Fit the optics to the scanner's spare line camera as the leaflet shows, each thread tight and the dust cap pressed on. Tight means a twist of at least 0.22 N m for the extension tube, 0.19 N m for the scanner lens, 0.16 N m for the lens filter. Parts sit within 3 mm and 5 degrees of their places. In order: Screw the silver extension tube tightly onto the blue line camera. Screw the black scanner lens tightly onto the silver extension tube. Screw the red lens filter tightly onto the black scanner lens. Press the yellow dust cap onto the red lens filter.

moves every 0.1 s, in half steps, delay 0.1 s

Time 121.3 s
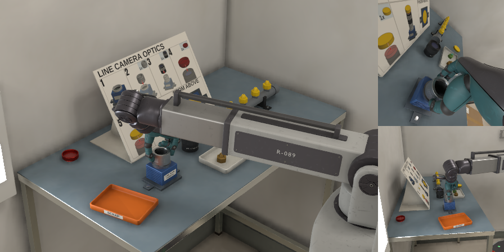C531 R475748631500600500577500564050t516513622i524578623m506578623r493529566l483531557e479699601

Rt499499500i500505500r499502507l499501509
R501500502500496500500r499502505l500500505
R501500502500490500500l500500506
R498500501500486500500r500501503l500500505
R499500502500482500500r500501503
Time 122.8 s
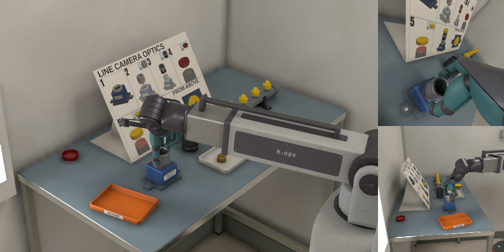C531 R474748631501600500520500598063t515509622i524586623m506586623r491532578l482532570e495699594

R499500502499464502500
R501500502500462500500
R501500502500462500500
R501500502501464502500
R501500502501464502500
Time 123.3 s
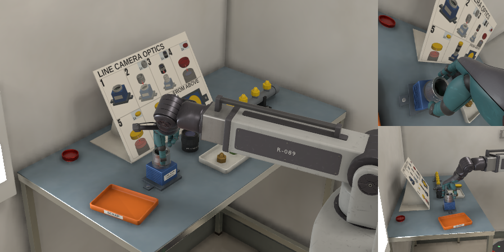C531 R474748631501600500484500599063t515509622i524586623m506586623r491532578l482532570e505699594

R501500502500464500500
R499500502500464500500
R498498501498462501500
R500498500498462501500
R501500502501464502500
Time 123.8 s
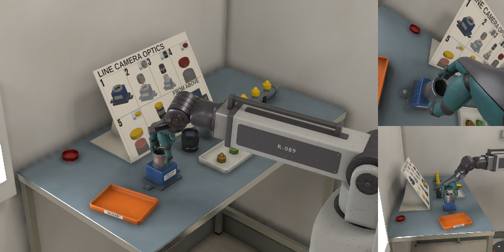C531 R474748631501600500450500587063t515509622i524586623m506586623r491532578l482532570e513699598

R499502502501464502500
R499500502500462500500
R499500502498462501500
R501500502498464501500
R501500502500464500500
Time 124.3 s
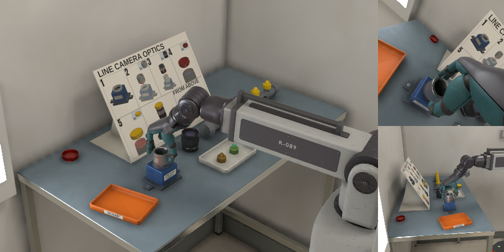C531 R474748631500600500423500563063t515509622i524586623m506586623r491532578l482532570e519699603

R499500502500462500500
R499502502498462501500
R501502502498464501500
R501500502500464500500
R501500502500462500500
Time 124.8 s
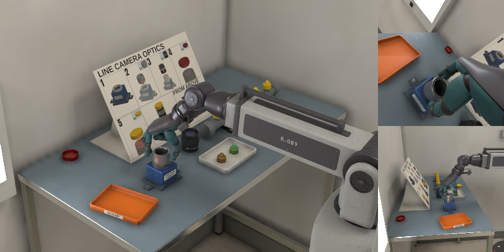C531 R474748631500600500405500532063t515509622i524586623m506586623r491532578l482532570e522699611

R498500501498462501500
R498500501498462501500
R498500501500464500500
R501500502500464500500
R501500502499462498500
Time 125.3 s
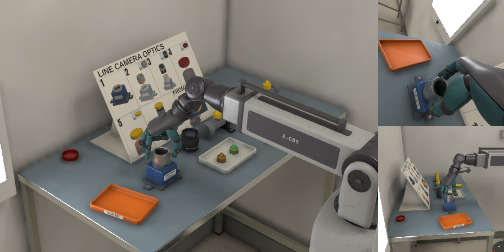C531 R474748630500600500400500496063t515509622i524586623m506586623r491532578l482532570e521699619

R501500502498462499500
R501500502498464501500
R499500502500464500500
R498500501500466500500
R498502501498472499500
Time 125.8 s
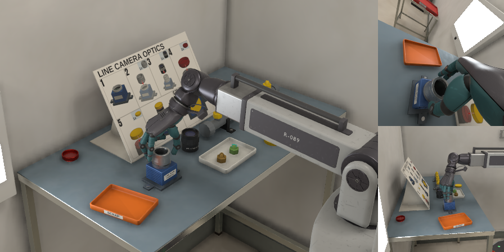C531 R474748630500600501408500461063t515509622i524586623m506586623r491532578l482532570e517699628

R498502501498478499500
R499500502500484500500
R501500502500490500500
hold
hold
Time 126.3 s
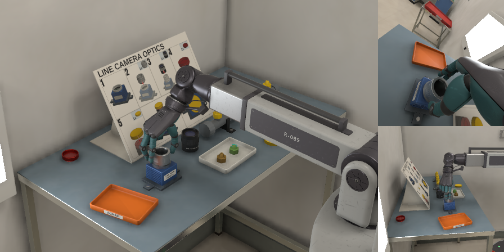C531 R474748630500600500417500443063t515509622i524586623m506586623r491532578l482532570e513699632

Rt500502500i500502500m500498500
Rt500505500i500499500m500495500
hold
R498500501500498500500i500498500m500495500
Rt500502500i500497500m500495500
Rm500495500
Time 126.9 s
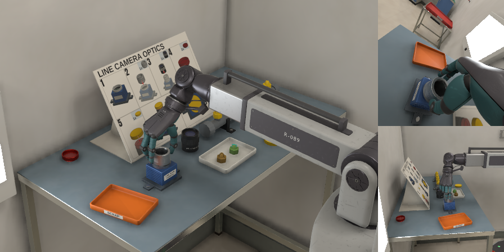C531 R474748630500600500418500443055t515513622i524585623m506581623r491532578l482532570e513699633

R501500502t500497500i500497500m501495500
Ri500498500m501495500
Ri500498500m500495500
Ri500498500m500499500
Ri500498500
Ri500498500
Ri500498500
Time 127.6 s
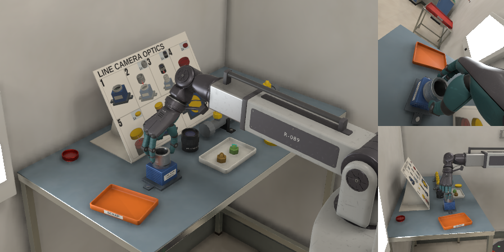C531 R474748630500600500418500443052t515510622i524580623m506576623r491532578l482532570e513699633

hold
Ri500498500
Ri500498500
Ri500497500
Ri500494500
Ri500492500
Ri500492500
Rt500505499i499495499m500496499
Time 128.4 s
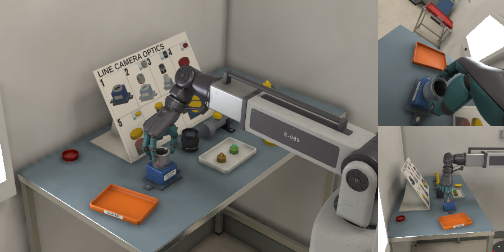C531 R474748630500600500418500443049t515510622i524574624m507576623r491532578l482532570e513699633

Rt501512499i499493499m500493499r500499496l501500498
Rt501518497i498490498m499491497l502499496
Rt501517497i499489498m499490497r500499496
Rt501518497i499486498m500488497r500499496l502499496
Rm500488497r500499496l501499496
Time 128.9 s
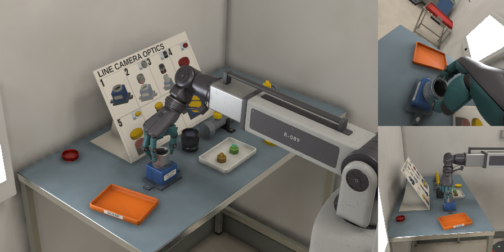C531 R474748630500600500418500443043t515515622i524573623m506574623r492531575l483531567e513699633

Rr500499496l501499496
Rr500499496l501500496
Rr500499496l501500497
R501502502500502500500t501518496r500499496l501500497
R501502502500506500500r500499496l500500498
R501502504500512500500
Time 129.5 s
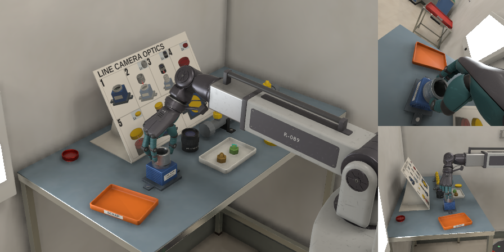C531 R474748630500600500418500443043t515515622i525572623m506573623r492529569l483530560e513699632

R501502504500518500500r500500496l500501499
R501502502500522500500
R501502502500528500500
R501502502500532500500
R501502502500536500500
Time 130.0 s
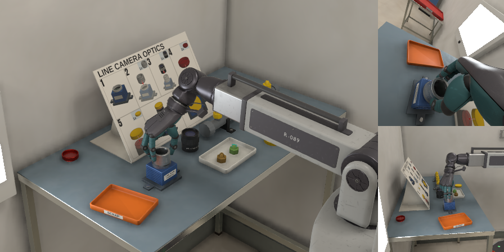C531 R474748630500600500409500459043t514515622i525572623m506574623r492529565l483531557e516699629

R501502504500538500500
R501502504500536500500
R501502502500536500500t504518496i497487497r500500498l501500500
R501502502502536499500
R501502502502536499500
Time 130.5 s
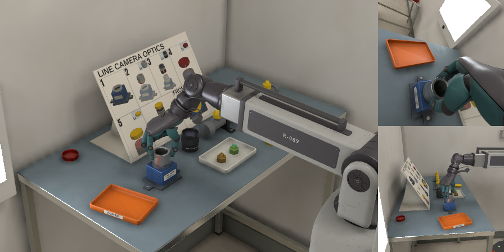C531 R474748630500600499400500492043t514515622i525572623m506574623r492529565l483531557e520699621

R501502502500536500500
R501502502500538500500
R501502502500538500500
R501502502501536502500
R502502501502536499500
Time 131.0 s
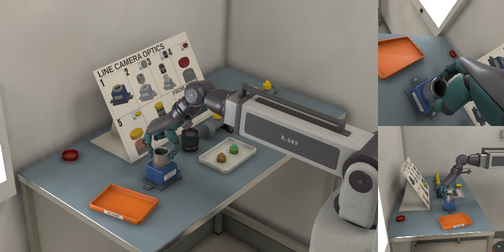C531 R474748631500600499404500527043t515515622i524573623m506573623r492529564l483531557e521699612

R502500499502536499500
R501500502500536500500
R501500502500536500500
R500500500500536500500t501517497
R500502500500536500500
